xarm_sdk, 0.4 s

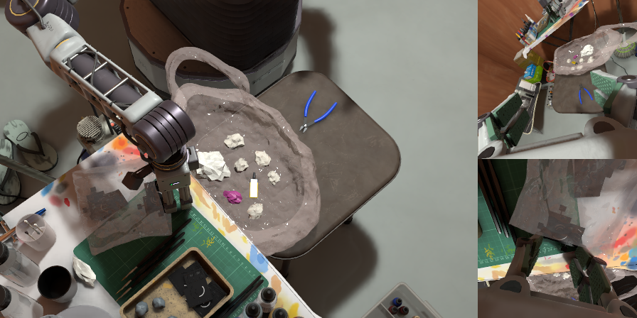R 608 -560 699, -1 -4 -100, -92 40 -1, 59. L 488 16 776, 48 -71 -51, -86 -29 -41, 112. Camera 980 -718 1698, -31 27 -91, 64 77 1
right.set_servo_cartesian([607.6, -559.8, 699.3, -179.5, -2.2, -113.4])
right.set_gripper_position(449)
left.set_servo_cartesian([488.2, 15.9, 775.6, -141.2, -48.7, -102.6])
left.set_gripper_position(850)

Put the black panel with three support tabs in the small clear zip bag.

right.set_servo_cartesian([608.0, -559.7, 697.3, -179.6, -2.2, -113.4])
right.set_gripper_position(563)
left.set_servo_cartesian([488.5, 15.7, 775.4, -141.1, -48.8, -102.7])
